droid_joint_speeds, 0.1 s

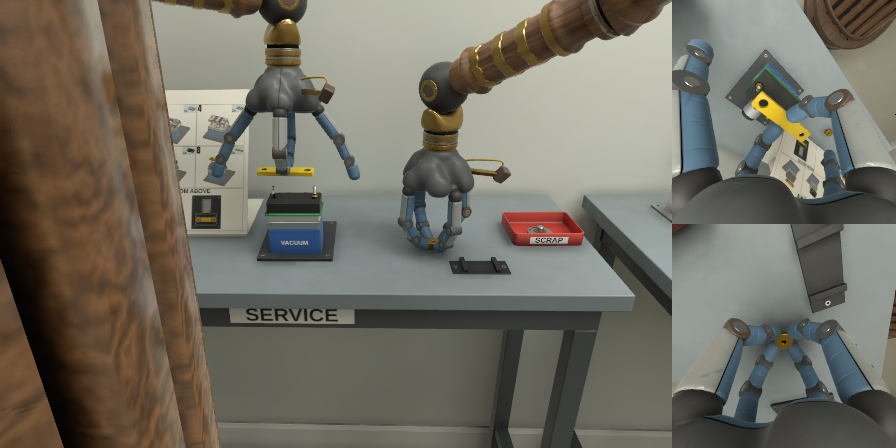R joints 67 89 -119 100 83 -61 -72, 614 -471 19, 0 0 -100, -29 96 0, 21, tips 0 -20 178, 20 0 178, -1 20 177, -20 -1 178. L joints -4 88 -100 72 97 -84 67, 643 -203 158, -11 4 -99, -99 12 11, 16, tips 0 18 162, 121 0 175, 0 -18 162, -121 0 175. Torso joints 414. Base. Camera -231 -221 465, 90 -7 -43, -9 -100 -2

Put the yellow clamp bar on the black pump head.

[0.00, 0.00, 0.00, 0.00, 0.00, 0.00, 0.00, 0.97, 0.000, 0.000, 0.000, 0.000, 0.000, 0.000, 0.000, 0.000, 0.000, 0.000, 0.000, 0.000, -0.06, -0.06, -0.01, -0.09, -0.04, 0.02, -0.02, 0.99, 0.000, 0.000, 0.000, 0.000, 0.000, 0.000, 0.000, 0.000, 0.000, 0.000, 0.000, 0.000, 0.000, 0.000, 0.000, 0.00]
